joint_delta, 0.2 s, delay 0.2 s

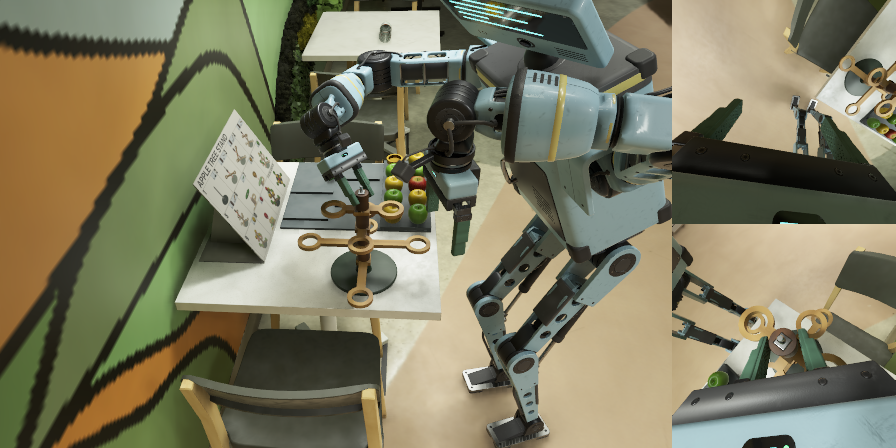R joints 109 30 -88 85 -55 74 -72, 488 -39 981, -35 57 -74, 86 51 0, 40. L joints 4 132 33 102 129 -88 31, 435 350 1176, 0 0 -100, 0 -100 0, 110. Torso joints 432. Base. Camera 726 1023 1749, -12 -78 -61, -98 20 -5

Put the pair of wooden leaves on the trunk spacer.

R499500500501499499500508 B500500500
